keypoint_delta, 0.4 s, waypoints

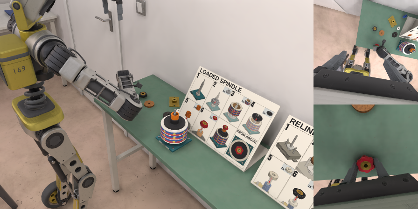R -154 877 1158, 0 100 0, 73 1 -68, 47. L -201 422 1306, 0 100 0, 63 0 -78, 110. Base. Camera 893, 0 58 81, 100 0 0

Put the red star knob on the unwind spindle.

R500457500508501494493501507 L500500499
